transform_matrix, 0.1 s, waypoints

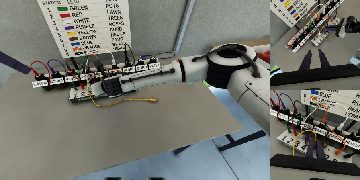R 555 172 64, 65 41 -64, 53 -85 0, 11. L 428 367 269, 31 -15 -94, -43 -90 0, 32. Base. Head 0 50. Camera 147 0 492, 64 0 -76, 0 -100 0
right matrix: 0.539 0.531 0.654 0.555 0.340 -0.848 0.408 0.172 0.771 0.002 -0.637 0.064; gripper: 0.011
left matrix: 0.846 -0.434 0.309 0.428 -0.408 -0.901 -0.147 0.367 0.342 -0.002 -0.940 0.269; gripper: 0.032
base: 0.000 0.000 0.000
head: 0.002 0.870

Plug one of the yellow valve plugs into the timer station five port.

right matrix: 0.544 0.535 0.646 0.555 0.348 -0.845 0.407 0.172 0.764 0.003 -0.645 0.066; gripper: 0.000
left matrix: 0.844 -0.437 0.310 0.428 -0.409 -0.899 -0.154 0.367 0.346 0.003 -0.938 0.270
head: 0.005 0.868
